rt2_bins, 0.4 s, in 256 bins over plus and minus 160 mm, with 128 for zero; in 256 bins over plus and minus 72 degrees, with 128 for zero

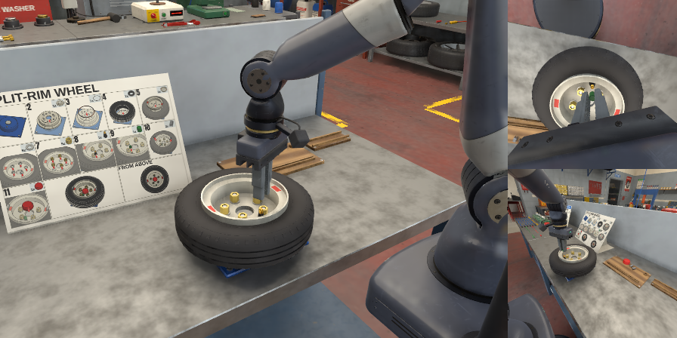R 365 258 147, 0 0 -100, -44 90 1, 12. Base. Camera -202 661 573, 73 -49 -48, -55 -83 2

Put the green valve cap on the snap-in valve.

0 129 127 128 128 128 128 255 128 128 128
